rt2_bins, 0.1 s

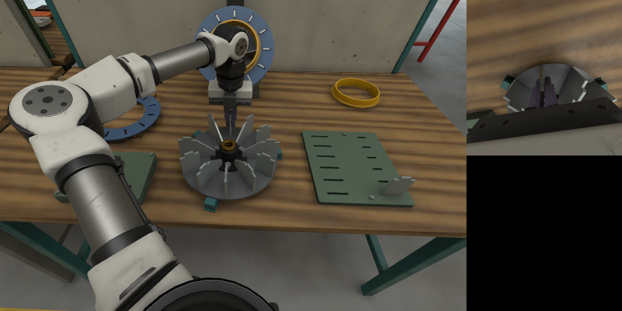R 762 -151 71, 0 0 -100, -29 -96 0, 5. Base. Camera 247 -21 500, 66 -18 -73, -26 -97 0

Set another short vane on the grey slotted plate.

0 128 128 128 128 128 126 209 128 128 128
